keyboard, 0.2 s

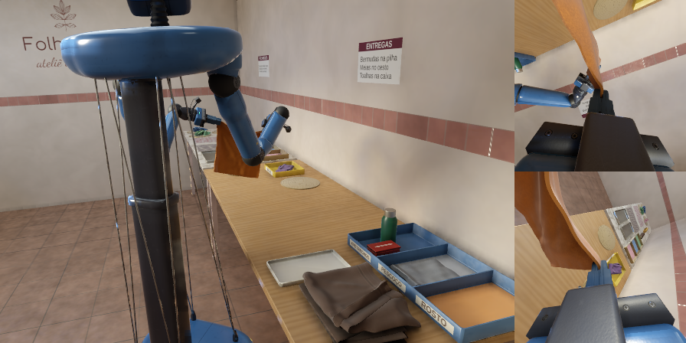R 22 343 1942, -39 54 75, 13 -77 62, 3. L -211 266 1890, 91 31 27, -8 -49 86, 3. Base. Camera 720, -1 28 96, 100 4 0

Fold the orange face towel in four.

R> a4 r14 s1 q1 l5 x2 L> a8 f6 s5 i4 e1 l3 x3
